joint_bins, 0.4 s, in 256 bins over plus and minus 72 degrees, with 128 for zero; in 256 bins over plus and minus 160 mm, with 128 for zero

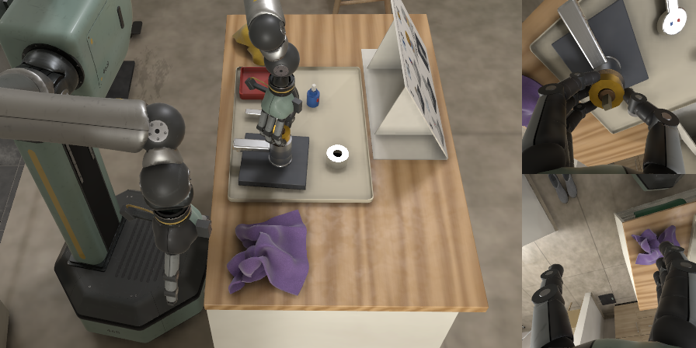R joints -12 135 11 95 -80 43 18, 452 -497 314, 0 0 -100, 0 100 0, 126, tips 0 -75 145, 23 74 147, 0 74 147, -23 74 147. L joints 112 5 -111 87 -72 23 56, 533 -12 131, 0 1 -100, 42 91 1, 41, tips 0 27 145, 23 -20 145, 0 -32 147, -23 -22 146. Torso joints 729. Base. Camera 724 -1008 1301, -14 58 -80, 98 21 -2

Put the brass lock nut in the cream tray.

128 128 128 128 128 128 128 255 128 128 128 128 128 128 128 128 128 128 128 128 129 128 127 129 130 129 210 53 128 128 128 128 128 128 128 128 128 128 128 128 129 128 128 128
